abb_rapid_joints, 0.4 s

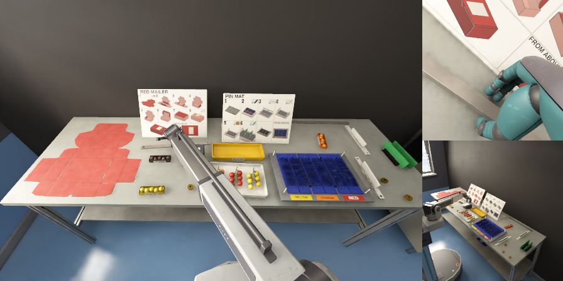R joints -31 80 272 -20 -47 34, 792 409 15, 0 0 -100, 99 12 0, 34, tips 15 23 122, 23 72 123, 6 72 123, -9 31 78, -18 32 70. Torso joints 701. Base. Head 1 46. Camera 35 175 832, 70 2 -72, 3 -100 0
MoveAbsJ [-30.9,79.6,271.7,-19.7,-47.0,33.5], vmax, fine, tool0;
g_MoveTo 34.0;
Set_thumb [15.1,23.4,121.7];
Set_index [23.5,72.2,122.8];
Set_middle [6.1,72.5,122.9];
Set_ring [-8.7,31.2,78.2];
Set_little [-18.0,31.8,70.2];
Set_torso [700.8];
Set_base [0.0,0.0,0.0];
Set_head [1.4,45.8];

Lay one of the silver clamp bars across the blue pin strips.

MoveAbsJ [-30.9,79.4,272.4,-19.9,-46.8,33.8], vmax, fine, tool0;
g_MoveTo 24.6;
Set_thumb [15.0,29.4,121.5];
Set_index [23.5,66.2,122.8];
Set_middle [6.0,65.5,122.8];
Set_ring [-8.7,31.1,77.7];
Set_little [-17.4,32.0,70.6];
Set_head [1.5,45.8];
